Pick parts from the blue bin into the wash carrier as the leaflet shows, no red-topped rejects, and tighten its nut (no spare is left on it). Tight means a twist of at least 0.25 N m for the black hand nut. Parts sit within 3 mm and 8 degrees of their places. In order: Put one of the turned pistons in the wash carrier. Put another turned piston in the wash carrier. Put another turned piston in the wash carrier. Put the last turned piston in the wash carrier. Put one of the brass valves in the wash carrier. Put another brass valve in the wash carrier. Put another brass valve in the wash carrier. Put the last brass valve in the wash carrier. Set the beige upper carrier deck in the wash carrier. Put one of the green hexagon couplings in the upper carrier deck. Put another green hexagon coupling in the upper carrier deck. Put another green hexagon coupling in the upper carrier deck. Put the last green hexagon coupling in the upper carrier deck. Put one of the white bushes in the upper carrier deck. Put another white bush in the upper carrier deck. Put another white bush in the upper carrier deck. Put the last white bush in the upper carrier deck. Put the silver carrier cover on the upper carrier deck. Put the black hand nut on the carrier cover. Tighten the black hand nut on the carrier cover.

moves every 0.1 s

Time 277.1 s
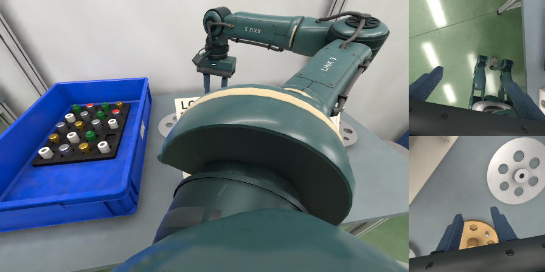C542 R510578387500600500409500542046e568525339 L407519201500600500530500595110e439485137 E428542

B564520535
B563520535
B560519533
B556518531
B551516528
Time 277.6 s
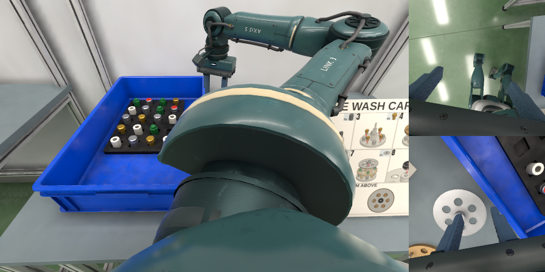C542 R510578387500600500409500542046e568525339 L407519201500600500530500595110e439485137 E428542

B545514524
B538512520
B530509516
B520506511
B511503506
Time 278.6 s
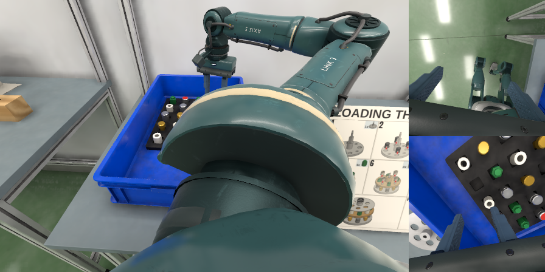C542 R510578387500600500409500542046e568525339 L407519201500600500530500595110e439485137 E428542

R492502496500492500500
R483504492500482500500
R472507487500470499500
R464509483500460499500
R458510481500455500500
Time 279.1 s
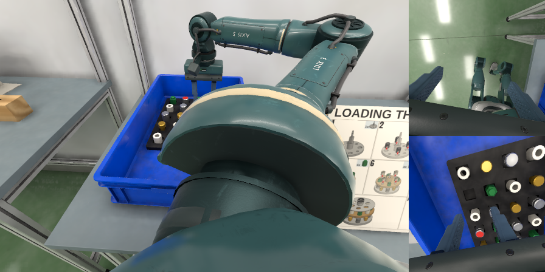C542 R499581382500600500400500500046e563526344 L407519201500600500530500595110e439485137 E428542

R458511480500455500500e478512519
R458515480500455500500e474513520
R459520481500456500500e473513519
R467528484500464500500
R476535488500474500500
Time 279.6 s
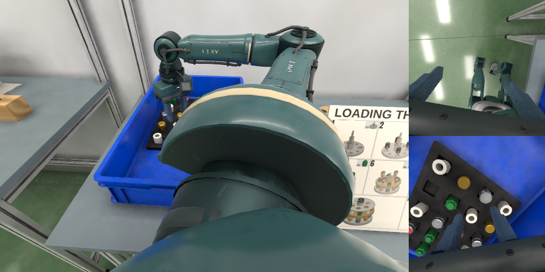C542 R477591372500600500431500428046e550533353 L407519201500600500530500595110e439485137 E428542

R487533493500485500500
R495526498500494500500
R499514500
R500504500
hold
hold
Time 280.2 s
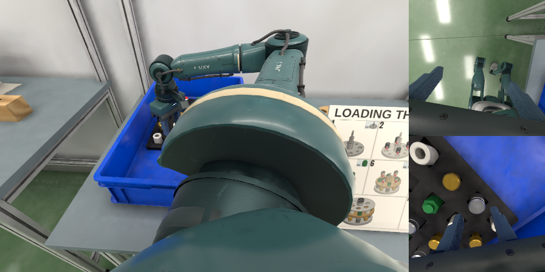C542 R473602370500600500442500419046e546534355 L407519201500600500530500595110e439485137 E428542

hold
hold
R503506497499500500500
R505513494
R504519495
R501520498500500500460
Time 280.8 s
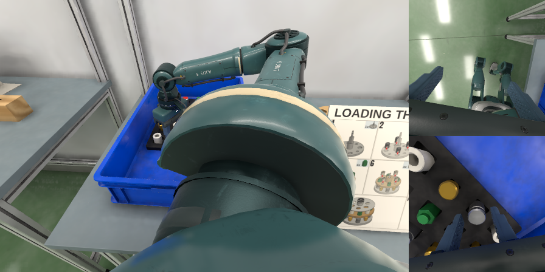C542 R475609368500600499442500419046e546534355 L407519201500600500530500595110e439485137 E428542

R500513500500500500460
R500504500500500500460
R500500500500500500466
hold
hold
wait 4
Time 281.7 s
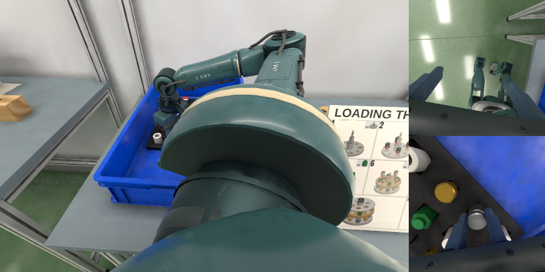C542 R475611369501600499442500419028e546534356 L407519201500600500530500595110e439485137 E428542

R500490500
R502479502500503500500
R510467508500513500500
R517459514500523500500
R524463521500534500500e521494488
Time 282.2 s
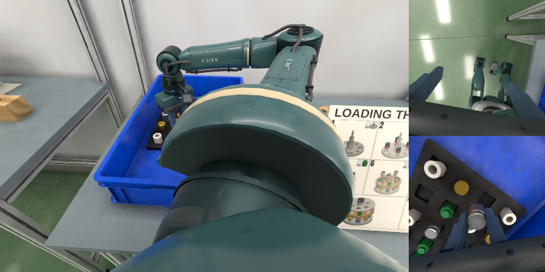C542 R480595373500600499423500436028e551531353 L407519201500600500530500595110e439485137 E428542

R530473525500541500500
R532480527500544500500
R532483526500544501500
R532485527500544501500
R532485527500544500500e511496491
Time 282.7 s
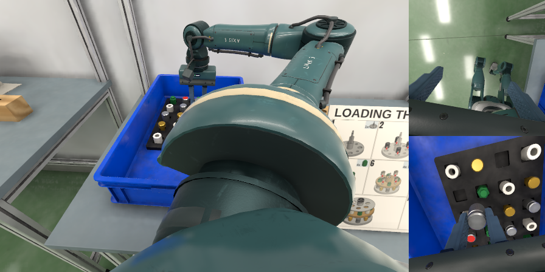C542 R497585388499600499401499514028e560527346 L407519201500600500530500595110e439485137 E428542

R532485527500544500500e508497493
R532485526500544500500e506496494
R532484526500544500500e504494495
R531485526501544500500e502495497
R532485526501544500500e500495499
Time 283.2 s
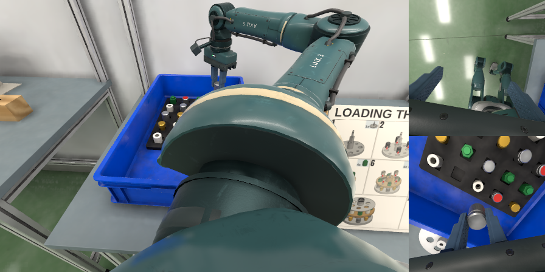C542 R515576402499600500445500584028e563524343 L407519201500600500530500595110e439485137 E428542

R530485525500542500500e498497501
R524489520500533500500
R516493514501522500500
R508496507501511500500
hold
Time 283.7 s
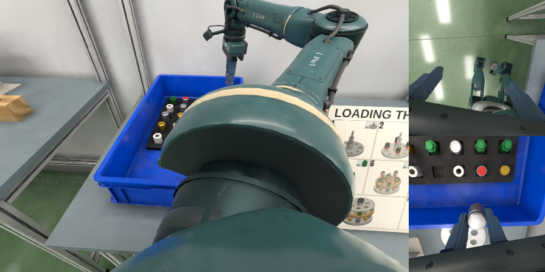C542 R524572410499600500487499599028e562524344 L407519201500600500530500595110e439485137 E428542

hold
R500500499500500500500
hold
B499500500
B494499497
B486496492
B477493486
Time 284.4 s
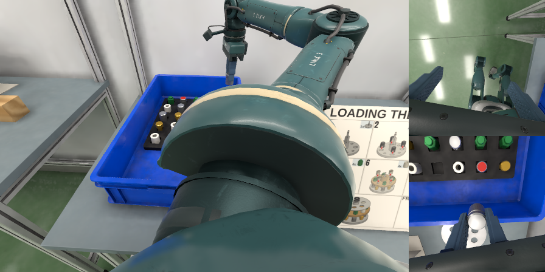C542 R524572410499600501487499599028e562524344 L407520201500600500530500595110e440485137 E428542

B467491480
B458490475
B451489472
B445487468
B440486465
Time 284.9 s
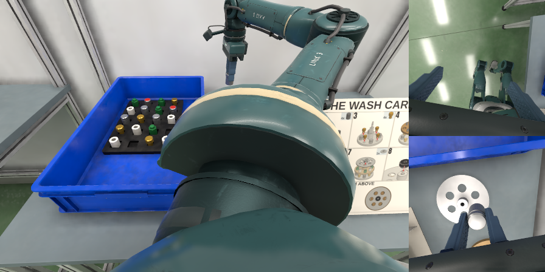C542 R524572410499600500487499599028e562524344 L407520201500600500530500595110e439485137 E428542

B437485463
B436485463
B435485462
B437485463
B440485464
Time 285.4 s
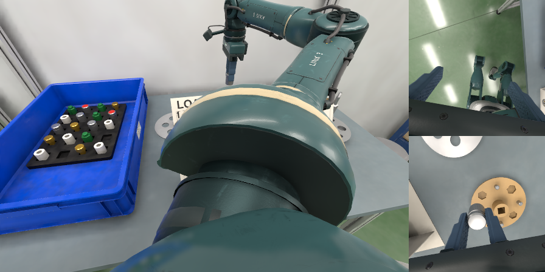C542 R524572410499600500487499599028e562524344 L407519201500600500530500595110e439485137 E428542

B444486467
B449488470
B456490474
R499499500 B464491479
B473493484
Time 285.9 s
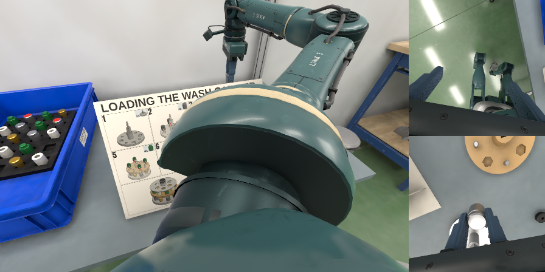C542 R524572410499600501487499599028e561524344 L407519201500600500530500595110e439485137 E428542

B483495490
R499500500500500499500 B492498495
hold
hold
hold
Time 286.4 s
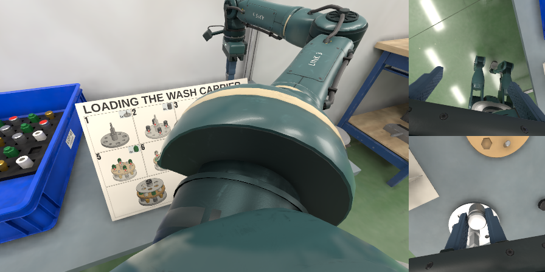C542 R524572410500600500487499599028e562524344 L407520201500600500530500595110e439485137 E428542

hold
R507503502500509500500
R516506505500520500500
R526509508500532501500
R532512510500541501500
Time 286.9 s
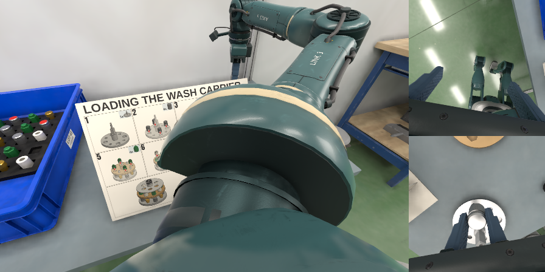C542 R531575412499600500516500599028e562523343 L407519201500600500530500595110e439485137 E428542

R536513511500545500500
R536514512500546500500e501504500
R536515512501546500500e500506502
R535517511501545500500e499506502
R534523510500544500500
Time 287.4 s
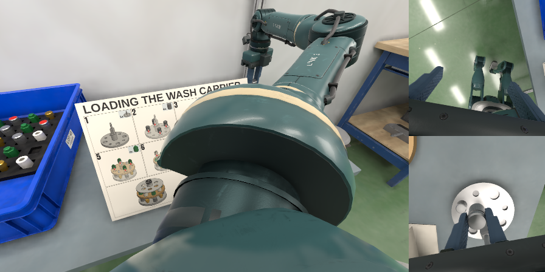C542 R550583418500600500586500551028e562525344 L407519201500600500530500595110e439485137 E428542

R532531510500540500500
R525537508500531500500
R517539505501522500500
R509534503501512499500
R504525501500505499500
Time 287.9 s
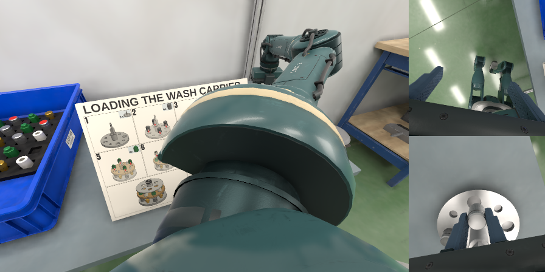C542 R562602422500600500600500501028e559532348 L407519201500600500530500595110e439485137 E428542

R501513500
R500504500500500500500
hold
hold
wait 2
R499500500499500501500
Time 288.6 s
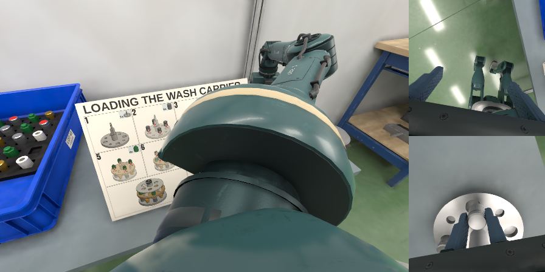C542 R562606422501600500600499500028e558534349 L407520201500600500530500595110e439485137 E428542

R497500501498500502500
R496502502
R496505502
R498507501
R500509501
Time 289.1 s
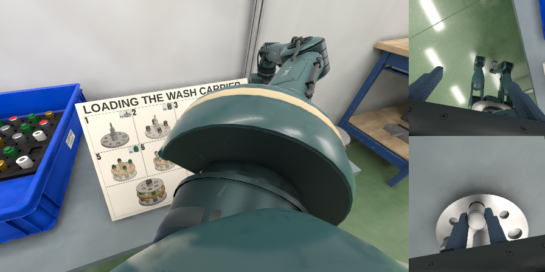C542 R561608423499600498600501500028e555536350 L407520201500600500530500595110e439485137 E428542

R500510500
R500509500
R500505500
hold
hold
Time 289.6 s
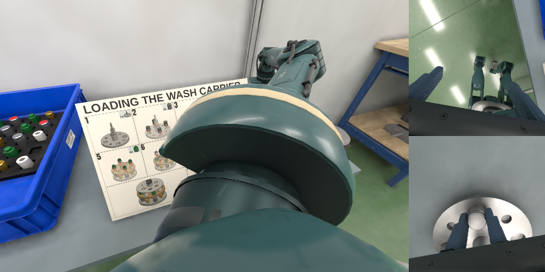C542 R561611423499600499600501500028e554537351 L407520201500600500530500595110e439485137 E428542

R500501500499500500511
hold
hold
hold
R500498500
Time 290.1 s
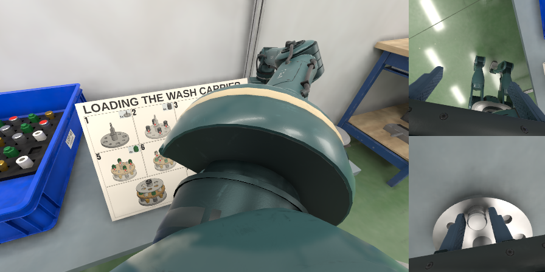C542 R561611423499600498600501500039e554538352 L407520201500600500530500595110e439485137 E428542

R500489500
R499477499500498500500
R493462497501489500500e513484491
R486453496501478500507e514482489
R479456495501466500500e511484490
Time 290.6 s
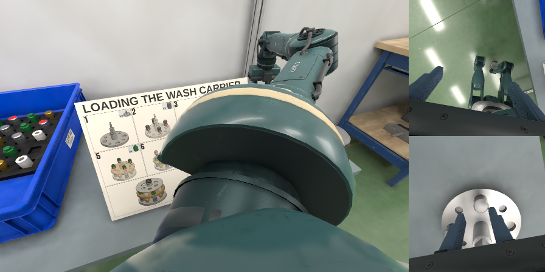C542 R558596422499600499599501517043e558531348 L407519201500600500531500595110e439485137 E428542

R474465493500457499500
R471472492500453499500
R472475492500454500500
R477480493500462500500
R483485495500473500500
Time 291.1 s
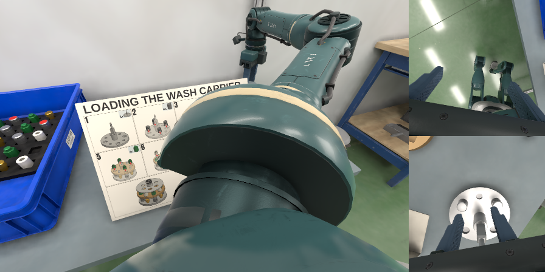C542 R544580418500600500556500583046e561525345 L407519201500600500530500595110e439485137 E428542

R491493497500486500500
R497498499500495500500
hold
hold
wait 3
R499501500
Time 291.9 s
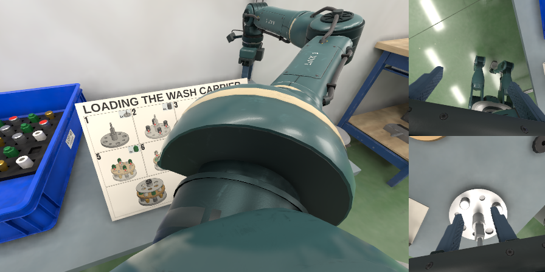C542 R542578417501600500545500589046e561524344 L407519201500600500530500595110e439485137 E428542

hold
hold
hold
B503500503
B512501513
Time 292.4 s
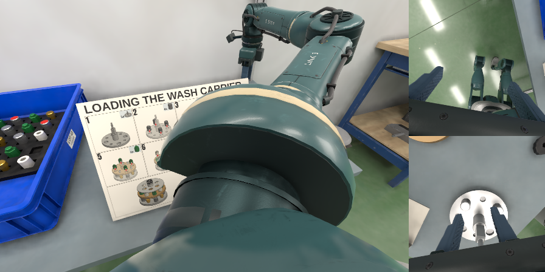C542 R541579417500600500545500589046e562524344 L407519201500600500530500595110e439485137 E428542

B523502526
B535504539
B545505550
B553506560
B559508567
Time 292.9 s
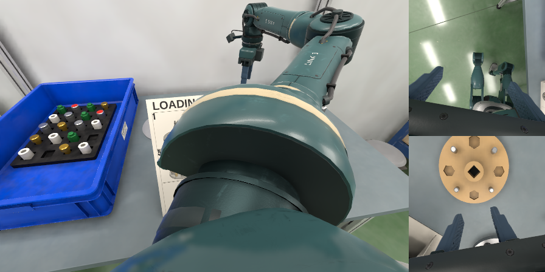C542 R541579417500600500545500589046e567524342 L407519201500600500530500595110e440485137 E428542

B563509571
B564509572
R500499500 B562508571
B559508567
B553507560
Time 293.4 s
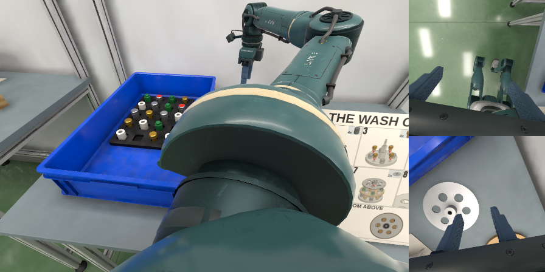C542 R541579417501600500545500589046e567524342 L407519201500600500530500595110e440485137 E428542

B546506552
B536504541
B525502529
B512501515
hold
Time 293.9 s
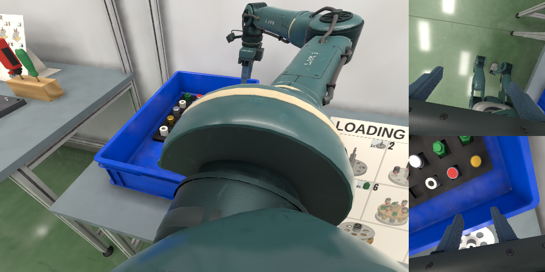C542 R542579417501600500545500589046e562524345 L407520201500600500530500595110e440485137 E428542

hold
hold
hold
hold
hold
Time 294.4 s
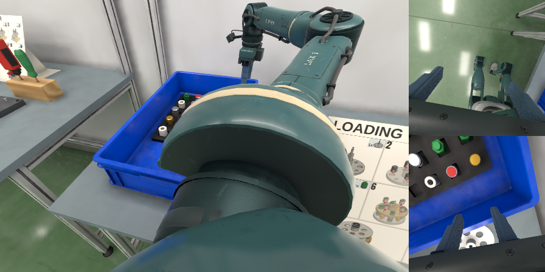C542 R541579417501600500545500589046e561524345 L407519201500600500530500595110e439485137 E428542

R492501501500491500500
R483503502500480500500
R473505503500469499500
R466506504500460499500
R463507505499456499500
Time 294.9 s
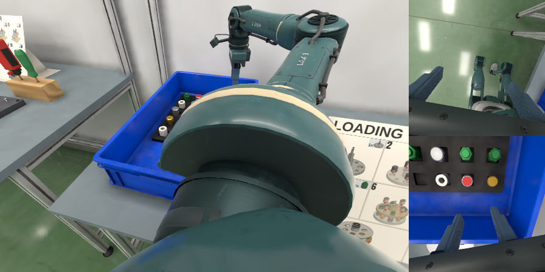C542 R528581419501600500493500600046e557526348 L407519201500600500530500595110e439485137 E428542

R462507505499455500500
R462506505499455500500e481513513
R462506505500455499500e480515513
R462507505500455499500
R462508504500455500500
